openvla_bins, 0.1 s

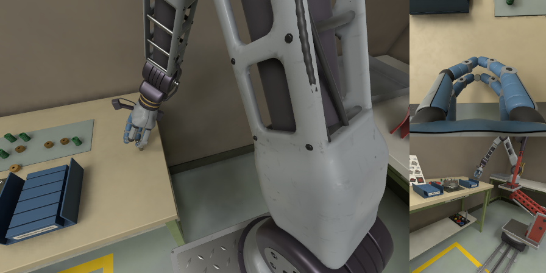R -237 9 589, -51 68 52, -31 -72 62, 0, tips 18 -5 146, 18 7 147, -18 11 146, -18 -14 146. Base. Head -19 49. Camera 1374, 0 -65 -76

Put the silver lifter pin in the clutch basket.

128 128 127 128 128 128 0 128 128 128 128 128 128 128 128 128 128 128 128 128 128 128 128 128
